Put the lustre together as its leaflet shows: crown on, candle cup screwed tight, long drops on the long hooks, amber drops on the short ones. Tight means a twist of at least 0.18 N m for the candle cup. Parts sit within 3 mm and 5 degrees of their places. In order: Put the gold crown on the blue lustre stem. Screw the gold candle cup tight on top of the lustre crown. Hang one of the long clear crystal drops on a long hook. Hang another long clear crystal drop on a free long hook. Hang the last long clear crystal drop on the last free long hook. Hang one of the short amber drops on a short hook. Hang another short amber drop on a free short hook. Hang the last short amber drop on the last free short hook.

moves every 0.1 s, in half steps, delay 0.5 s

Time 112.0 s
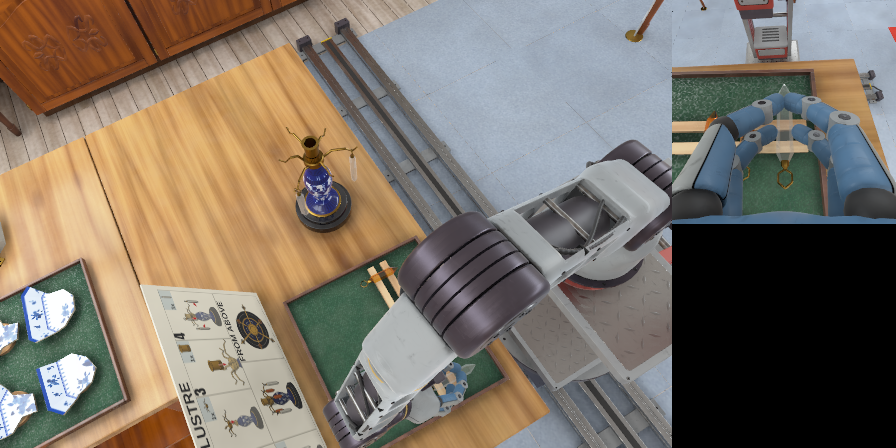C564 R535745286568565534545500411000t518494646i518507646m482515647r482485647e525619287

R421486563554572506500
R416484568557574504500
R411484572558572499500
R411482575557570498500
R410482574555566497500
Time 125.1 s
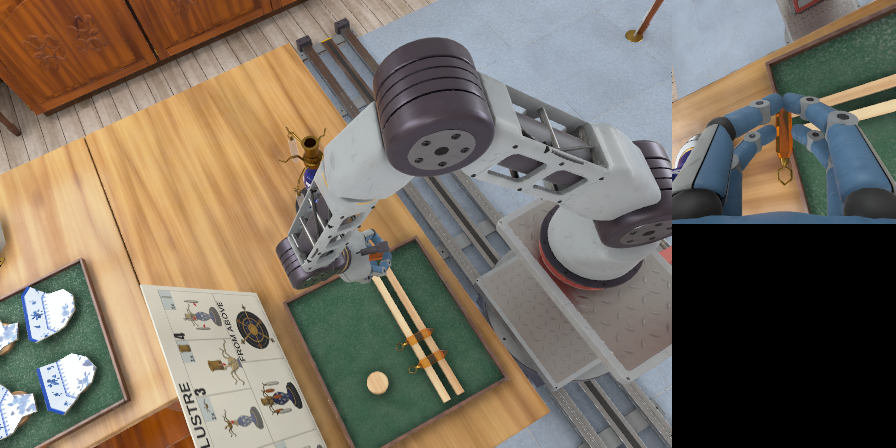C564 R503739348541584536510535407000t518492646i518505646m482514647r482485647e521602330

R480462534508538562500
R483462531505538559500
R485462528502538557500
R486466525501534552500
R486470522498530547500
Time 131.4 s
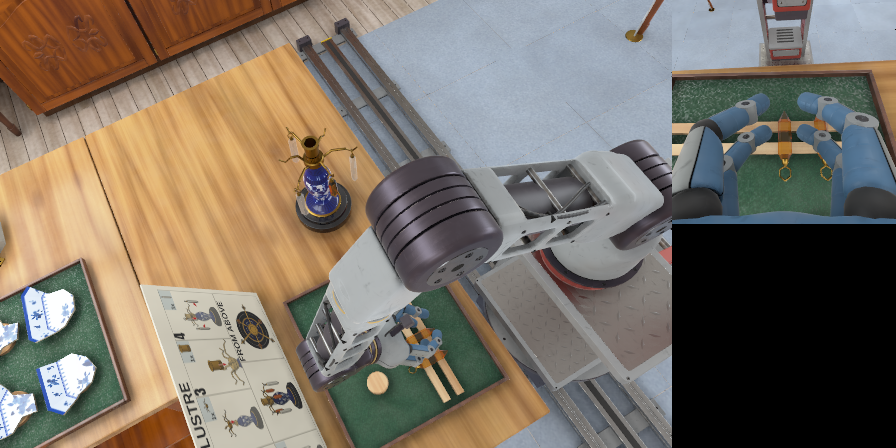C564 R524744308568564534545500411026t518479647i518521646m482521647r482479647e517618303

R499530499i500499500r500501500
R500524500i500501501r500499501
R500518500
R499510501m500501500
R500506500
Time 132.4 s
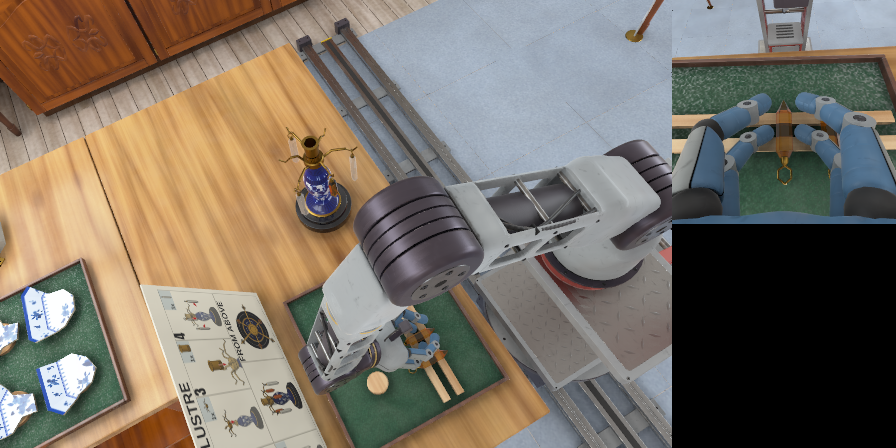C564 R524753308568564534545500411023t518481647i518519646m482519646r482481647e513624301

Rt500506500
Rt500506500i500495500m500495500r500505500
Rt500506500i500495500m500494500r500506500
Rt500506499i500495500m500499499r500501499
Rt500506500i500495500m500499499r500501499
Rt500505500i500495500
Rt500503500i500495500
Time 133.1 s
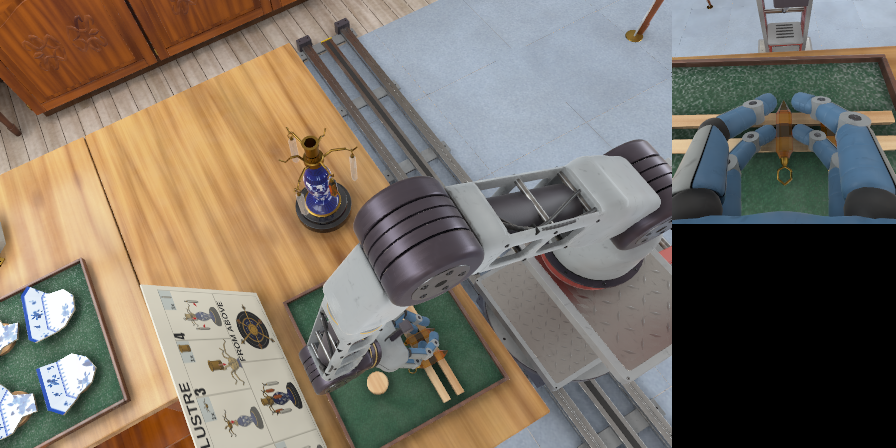C564 R524753308568564534545500411011t518487647i518514646m482516647r482484647e513624301

Rt500501499i500499499r500502499
R497494500t500504498i500495497m500494498r500506498
R497482500
R499468501i500495498r500506498
R501462501
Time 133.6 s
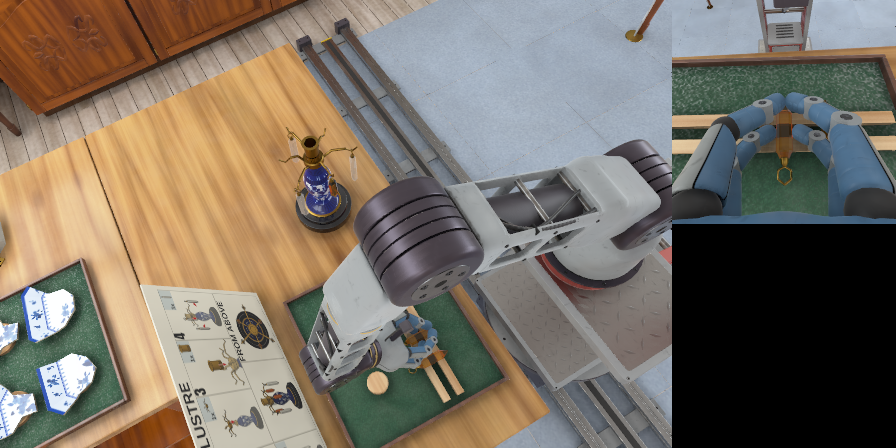C564 R524753308569564534545500411000t518495647i518509647m482516647r482484647e513624301

R501468501
hold
R499496499
hold
hold
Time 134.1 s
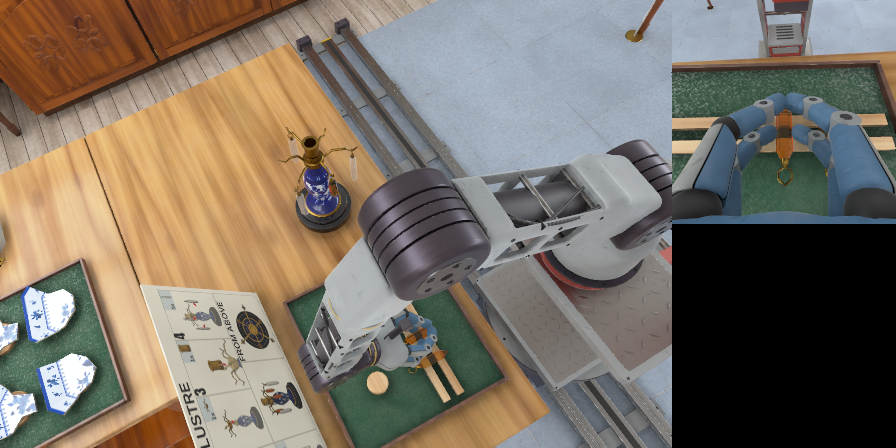C564 R524747309568564534545500411000t518496646i518508646m482515647r482485647e515620302

hold
R484490510513516504500
R467480521528534509500
R447476535542550515500
R437478544553560518500
R424478554559566521500
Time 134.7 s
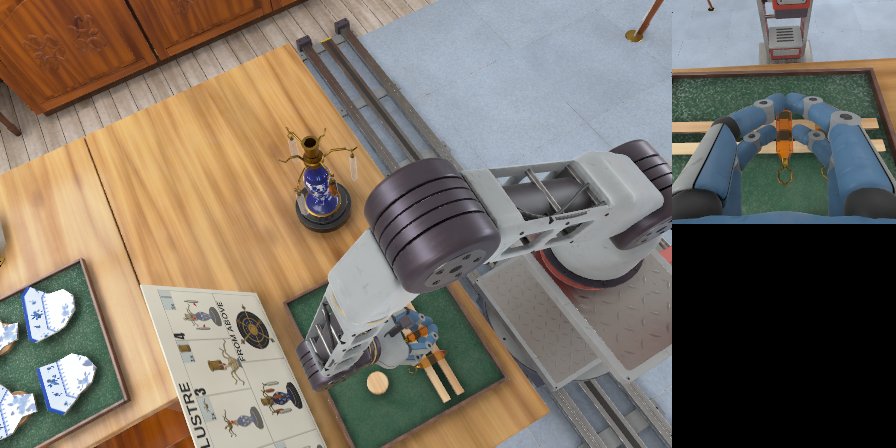C564 R524745308568564534545500411000t518496646i518508646m482515647r482485647e516618302

R419478560562568521500
R414476564562568521500
R413476565562566521500
R411476567559564521500
R410476565556560521500
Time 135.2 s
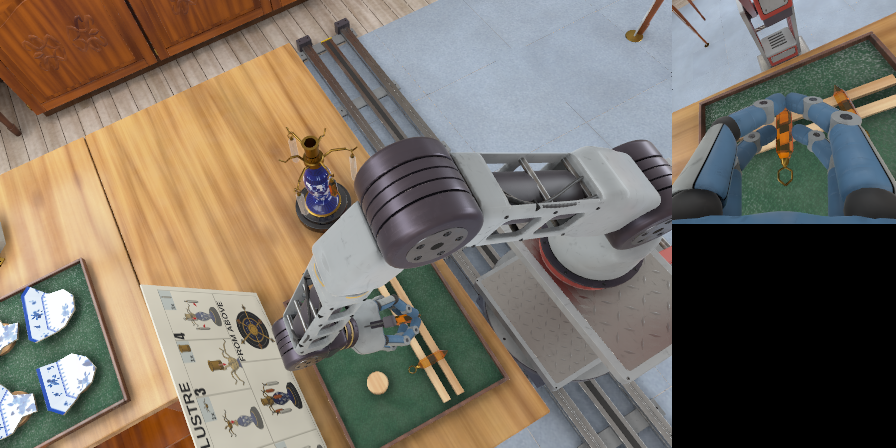C564 R513740316573562528507534406000t518496646i518508646m482515647r482485647e511620314

R411474564553558521500
R411474561552558519500
R411476561552558519500
R410478560555560519500
R414478564558562519500
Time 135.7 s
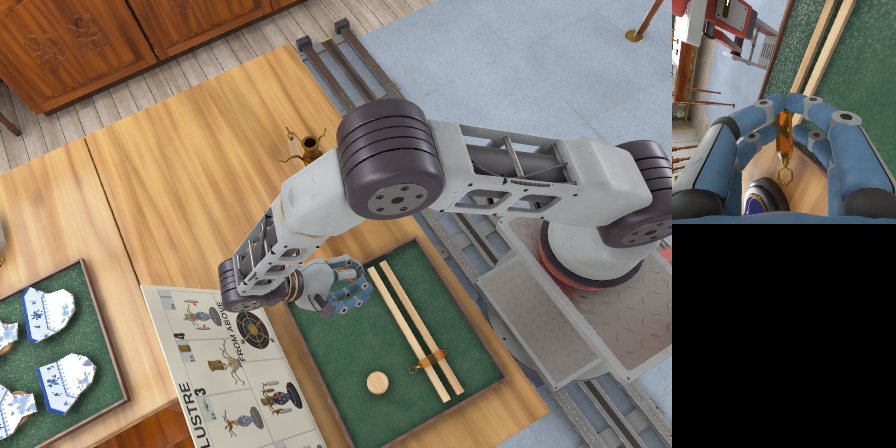C564 R490734332575564517451571449000t518496646i518508646m482515647r482485646e506624330

R420476570559566518500
R428476578562570518500
R437478584563572516500
R451476590562570515500
R465476590559566512500
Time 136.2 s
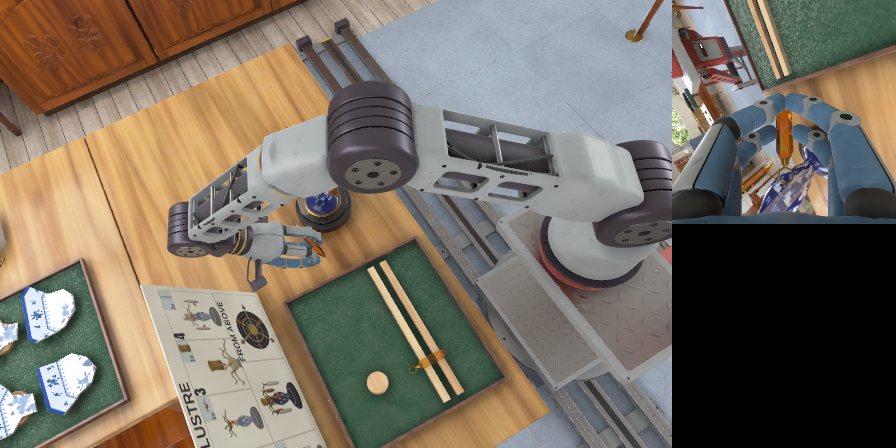C564 R467728348571570510429569517000t518496646i518508646m482515647r482485646e501633341

R480478583552558511500
R491484571545548509500
R498486552532534508500
R501492535521522505500
R503496517510510502500
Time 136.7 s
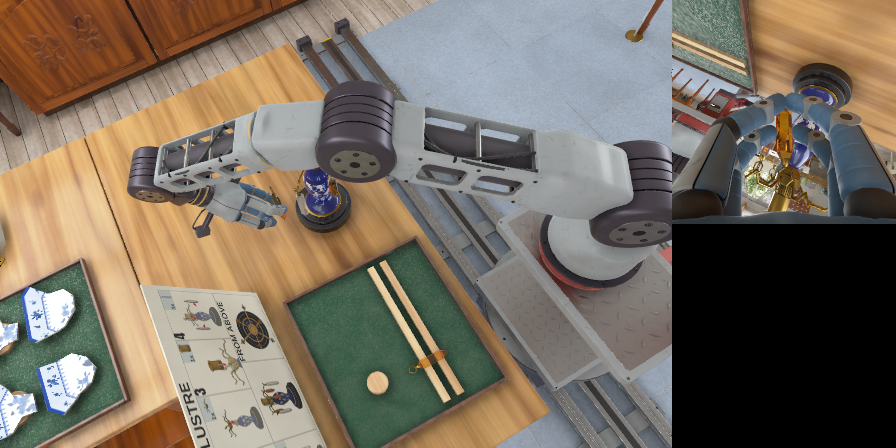C564 R450722369565575507455530584000t518496646i518508646m482515647r482485646e498645354

hold
R500500500
hold
R501500501
R510504502
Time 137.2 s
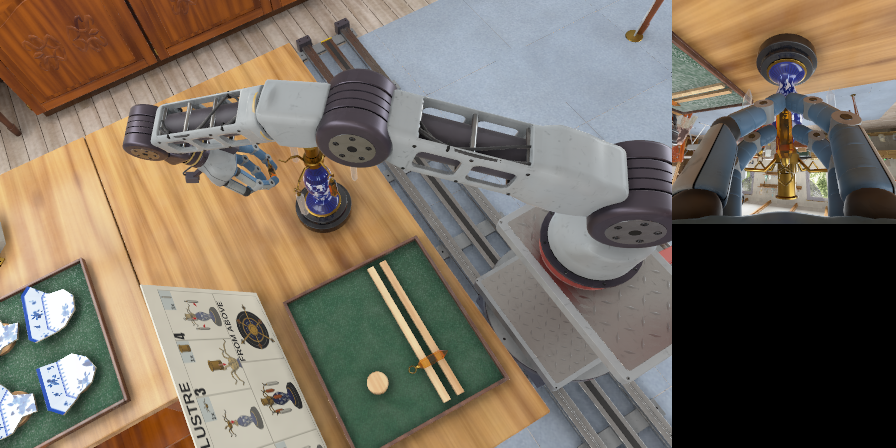C564 R449718383563577509486500599000t518496646i518508646m482515647r482485646e499646360

R517506503
R523508503
R523508503
R521512502
R518514502
R513518502
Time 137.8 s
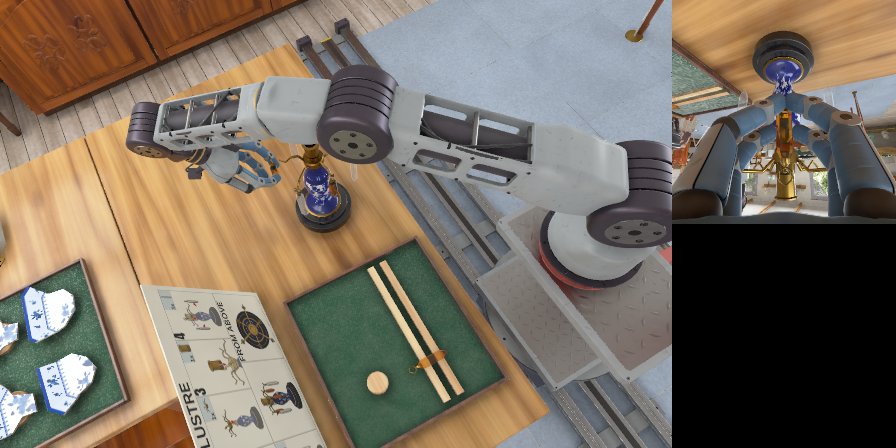C564 R451719384563577509486500599000t518496646i518508646m482515647r482485646e499643360

R508514503
R503510503
hold
hold
hold
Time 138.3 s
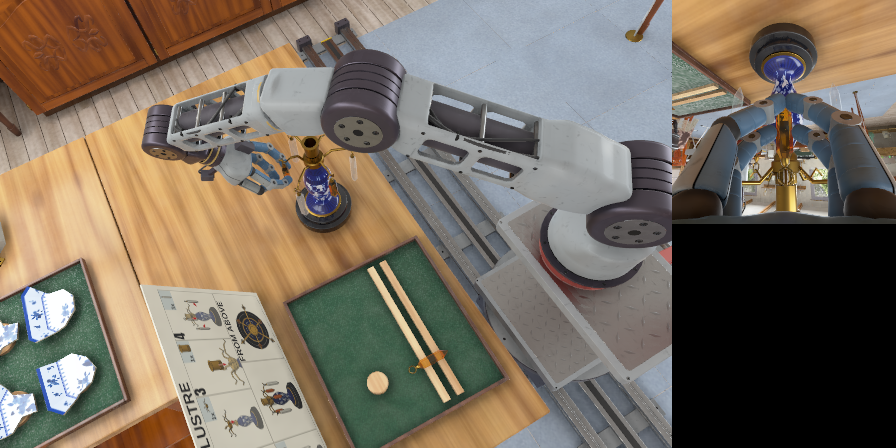C564 R456722384564577509486500599000t518496646i518508646m482515647r482485646e501638360

Rt500498499i500500499m500497499r500503499
Rt500490500i500507500m500502500r500498500
Rt500484500i500512500m500506500r500494500
Ri500512501m500506500
Rm500505500
Rm500502500
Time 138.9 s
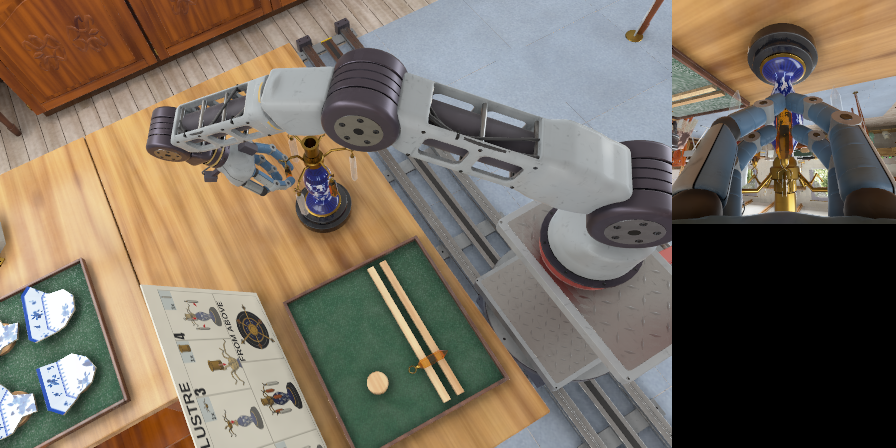C564 R456723385563577509486500599000t518495646i518508646m482515646r482485646e501638360

hold
hold
hold
R497500500
R483498497
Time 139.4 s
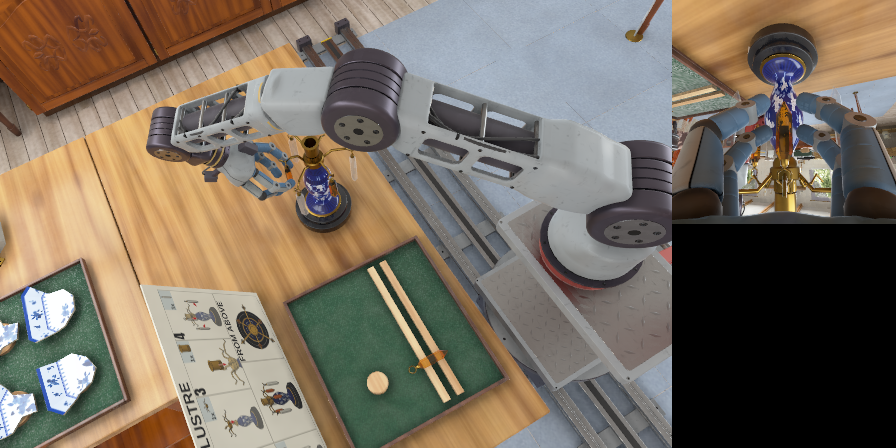C564 R456723385563577509486500599026t518479646i518521647m482521647r482479647e501638360

R469496494
R461498482494490500500
R464498468484478498500
R478504443470460495500
R497510422456444492500
R517514408446430491500
R532518404441426488500
R549518405441428485500
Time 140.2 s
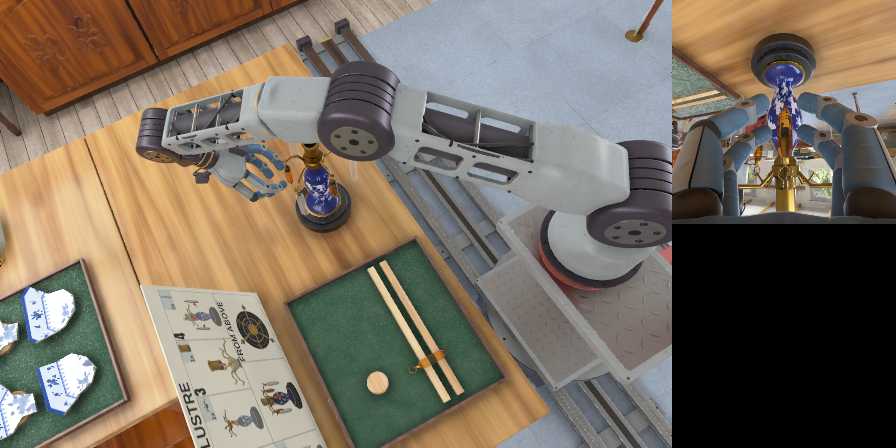C564 R450723383563577510482503598026t518479646i518521647m482521647r482479647e498647358

R562520412442432481500
R575518419445436481500
R580520425447442479500
R586518430452446480500
R589518436454450478500
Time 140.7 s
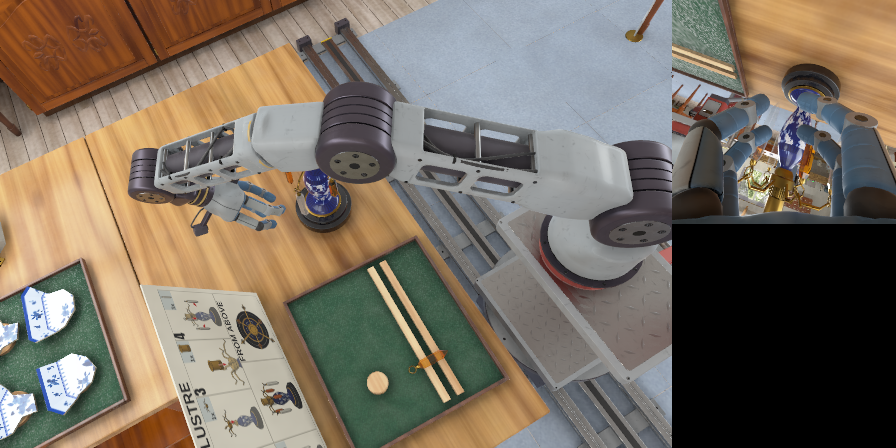C564 R453726361564576512437543565026t518479646i518521647m482521647r482479647e499638346

R591516436455452480500
R589516436454452481500
R587518432454450481500
R586520430454448481500
R586520428451446481500
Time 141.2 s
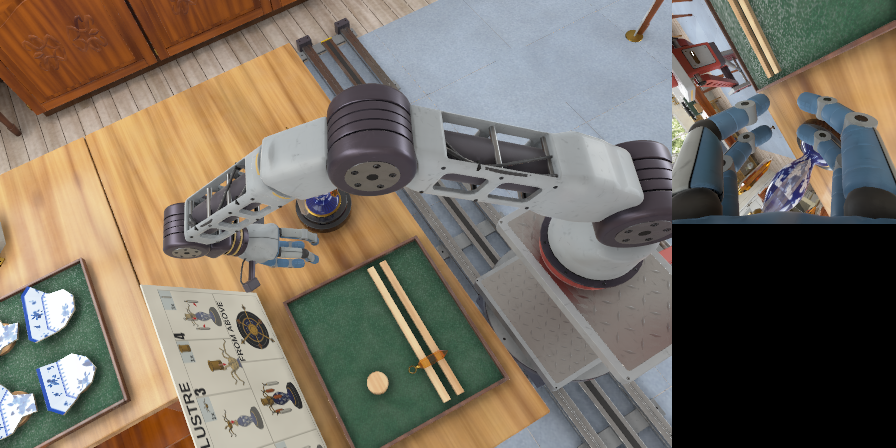C564 R473731342570570514429571499026t518479646i518521647m482521647r482479647e504627334

R586518428448444481500
R583518428445442481500
R582516426445438481500
R582516429442436481500
R580516433444436479500
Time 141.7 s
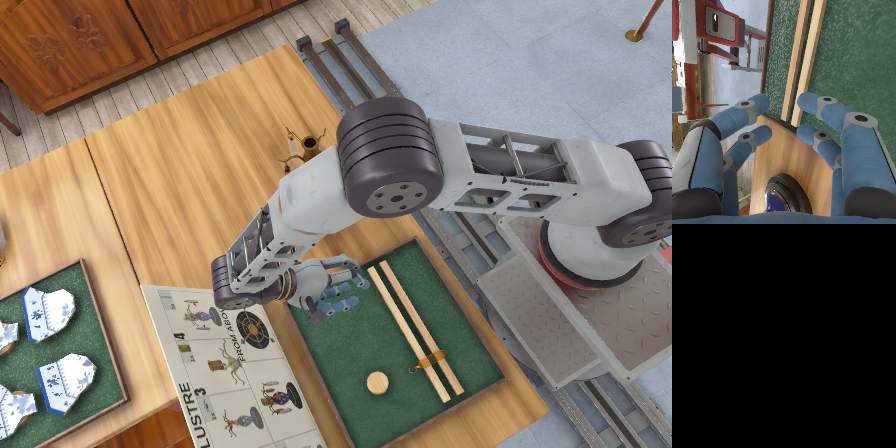C564 R496735325574564519456569443026t518479646i518521647m482521647r482479647e509621321

R570516446448442481500
R559516457455450482500
R543514469468464487500
R529514478479474490500
R514510489489486494500
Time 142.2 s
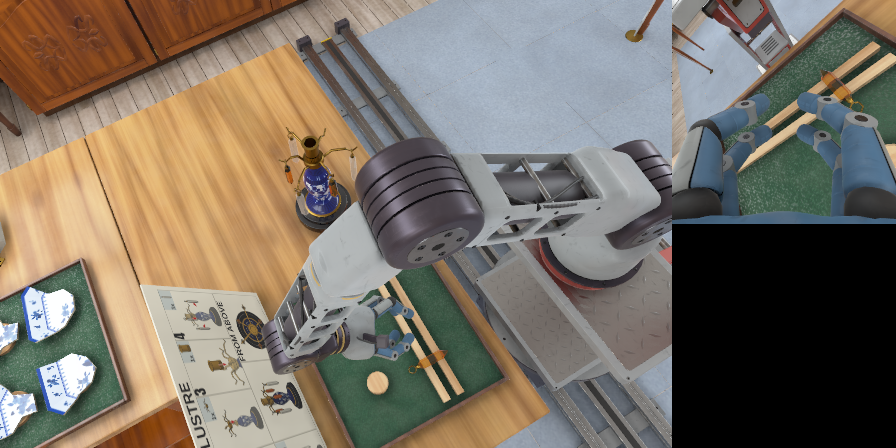C564 R517740306572563529509533406026t518479646i518521647m482521647r482479647e516618304

hold
hold
hold
R500514500t500501500i500498500m500498500r500502500
R501526499t500502500i500496499m500496499r500504499
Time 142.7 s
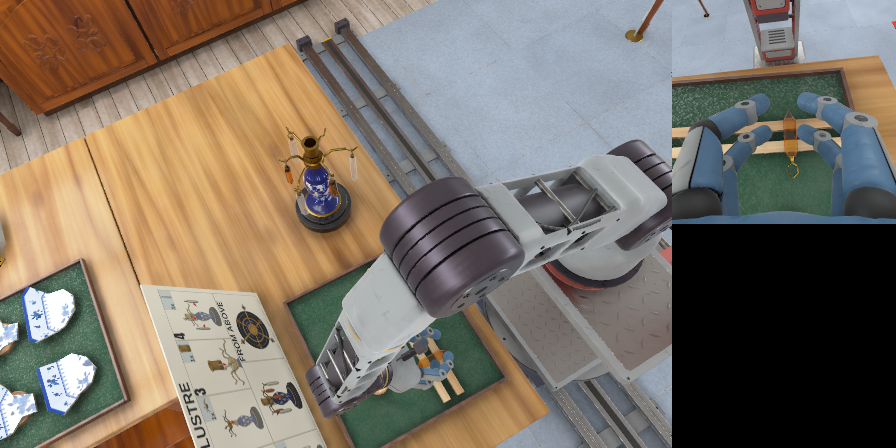C564 R529744297568564535545501411026t518479646i518521647m482521647r482479647e521618295

R501532499t500507498i500489497m500490497r500511497
R500530500t500501500i500499500m500499500r500501500
R499526501i500502501m500502501r500498501
R500520500
R500510500
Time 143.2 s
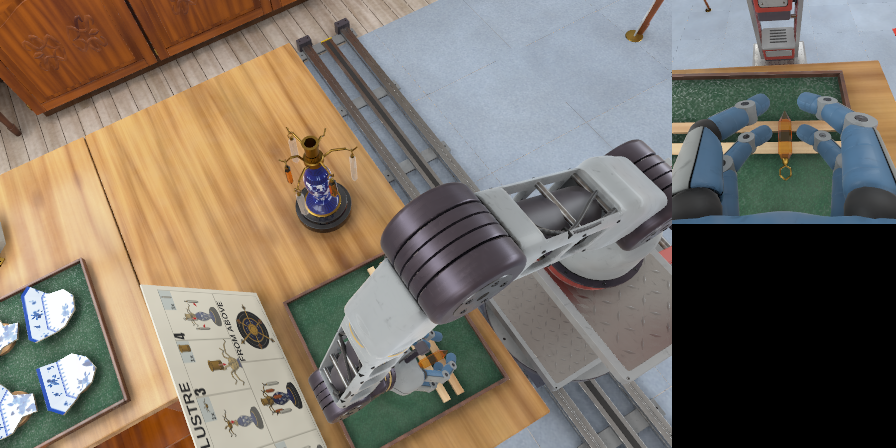C564 R530746297568564535545500411025t518480646i518520647m482520646r482480646e519620294

R500506500
Ri500501500
Rr500499500
hold
Rm500501500
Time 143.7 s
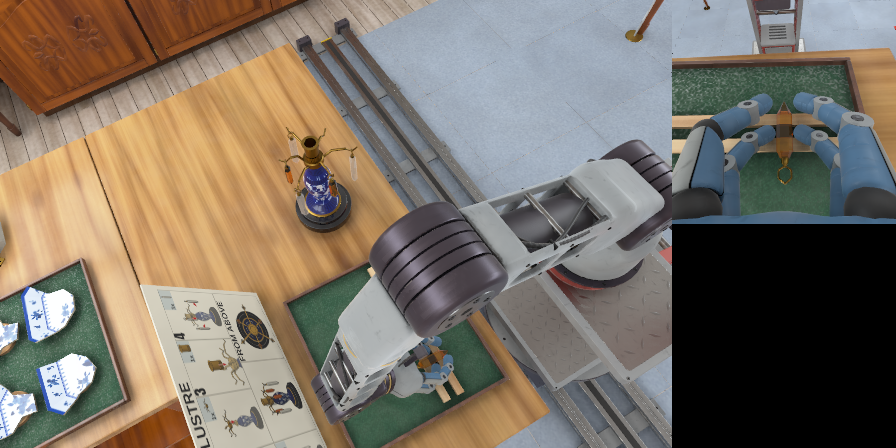C564 R530752297569564535545500411021t518481646i518518647m482518646r482482646e517624293

Rt500501501i500498500m500499501r500500501
Rt500504500i500495500m500496500r500504500
Rt500505500
Rt500505500i500495500m500494500r500505500
Rt500505500i500495500r500505500
Rt500505500i500495500m500497500r500501500
Rt500505500i500495500m500500499
Rt500505500i500495500r500500499
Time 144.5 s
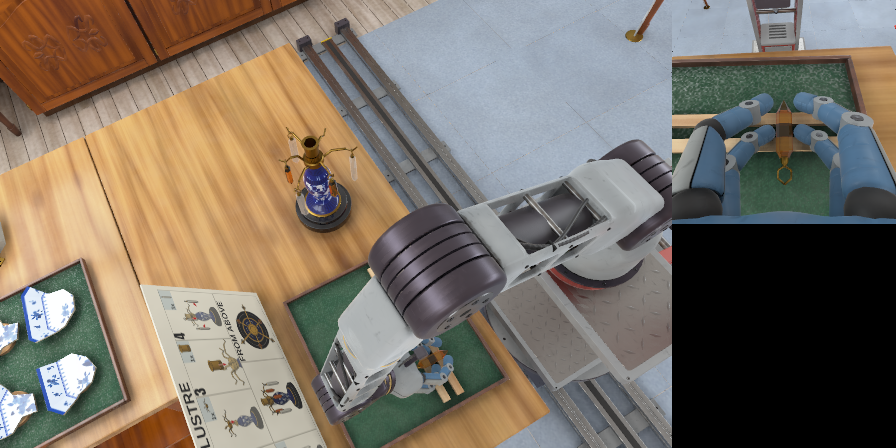C564 R530753297568564535545500411015t518484647i518516647m482517647r482483647e517624293

Rt500505500i500495500
Rt500501499i500498499m500496499r500503499
R499498499t500502498i500496497m500493498r500507498
R499488499
R499476499t500503499i500495498m500493498r500507498
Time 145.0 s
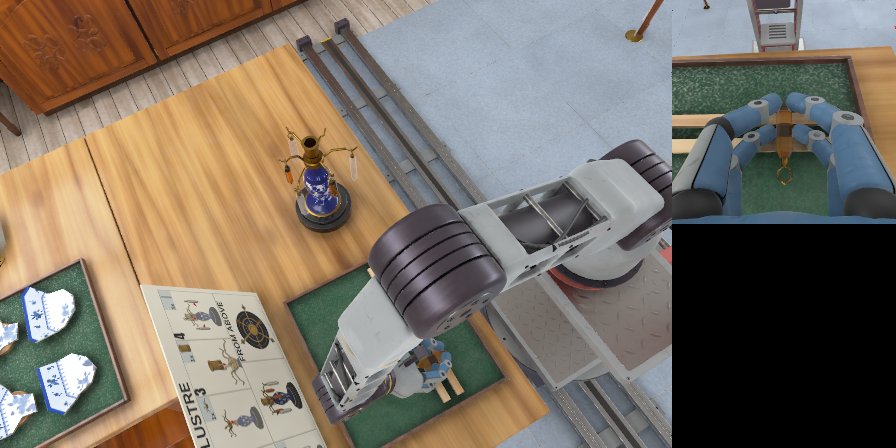C564 R530753297568564535545500411001t518492647i518509647m482516647r482484647e517625293

R500466500i500496499
R500464500
R501476501
R500490500
hold
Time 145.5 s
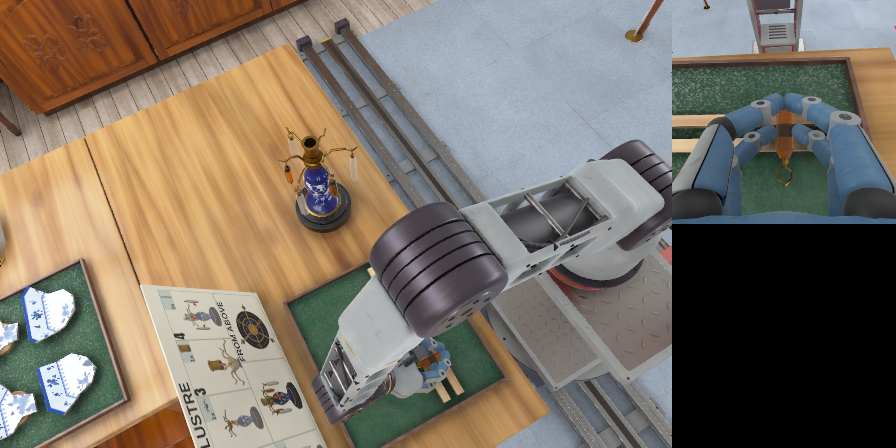C564 R530750297568564535545500411000t518494646i518507646m482515647r482485646e518623293

hold
R504490513507518502500
R508480528517538503500
R511474543524556505500
R512476547530568505500
R511476554534574503500
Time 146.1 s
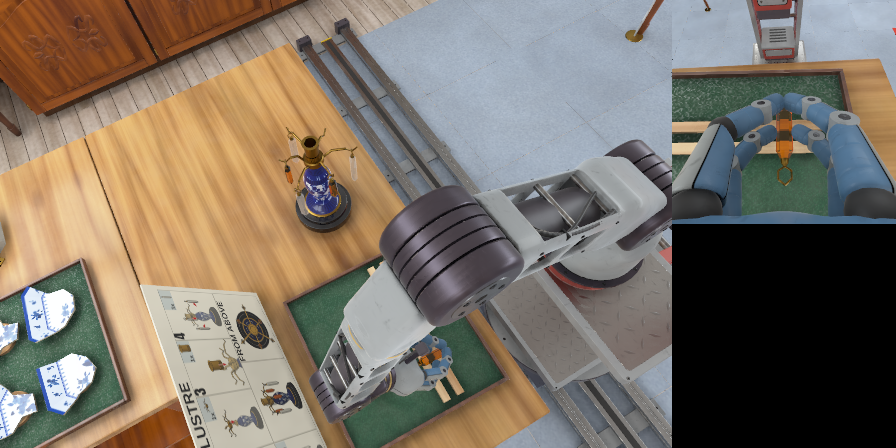C564 R530745297568564535545500411000t518494646i518507646m482515647r482485646e520619294

R509476555537578501500
R509474558537578498500
R509474558535578496500
R506474558534576495500
R506474558534576492500
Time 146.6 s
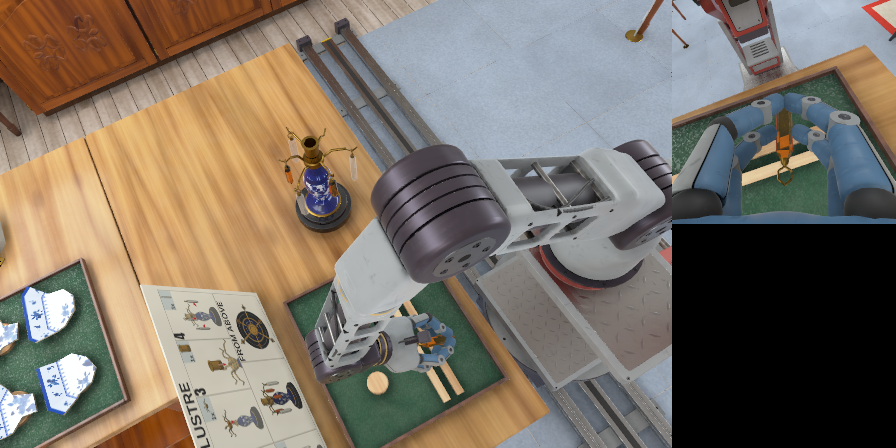C564 R532740305577562515504519402000t518494646i518507646m482515647r482485646e517613311

R506476561533578491500
R505476562531578489500
R503476564528578486500
R502476565526576483500
R503478567524576482500
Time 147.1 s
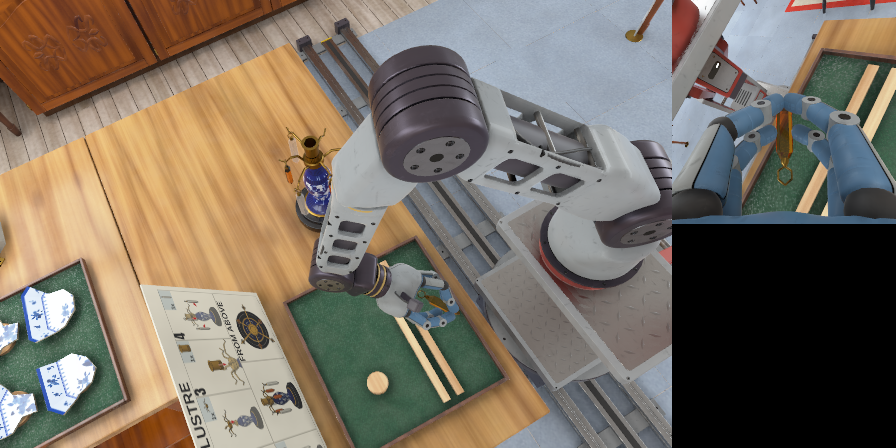C564 R534734319577561480444548432000t518494646i518507646m482515647r482485646e518606336

R502478568523578481500
R500478569520578478500
R496480573517578478500
R493482576514578475500
R488484579513578470500
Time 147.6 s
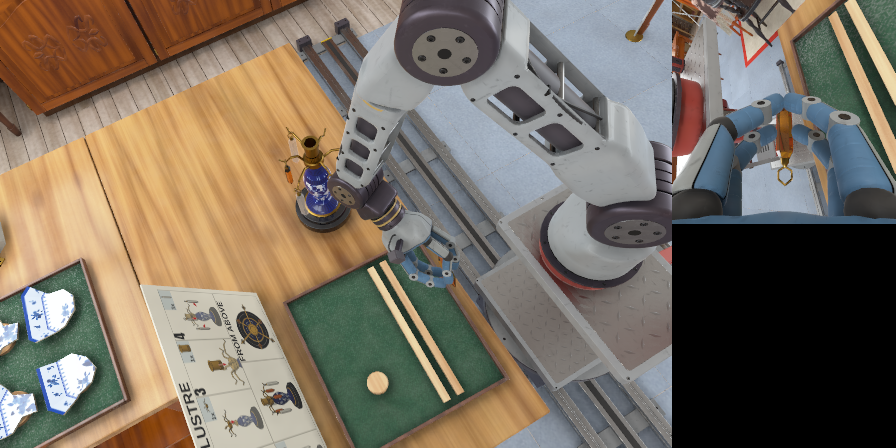C564 R535727334558562447425566496000t518494646i518507646m482515647r482485646e528598362

R482486582510578468500
R476490585508578465500
R469492589505578459500
R463494591502578453500
R456496596499578450500
